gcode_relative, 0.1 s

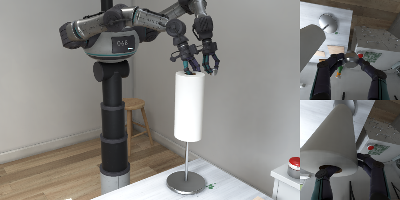R 491 50 1160, 45 12 -88, -32 95 -3, 21, tips 0 -16 95, 8 17 96, -8 16 96. L 433 197 1150, 34 2 -94, -6 100 0, 24, tips 0 19 95, 8 -16 97, -8 -16 97. Camera 1269 -686 1422, -77 55 -31, 58 82 0

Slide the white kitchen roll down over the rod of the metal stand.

T1 G91 G1 X0.8 Y0.0 Z-9.8 A0.0 B0.0 C0.0 S6.4
T2 G91 G1 X-0.4 Y-0.2 Z-9.1 A0.0 B0.0 C0.0 S9.0
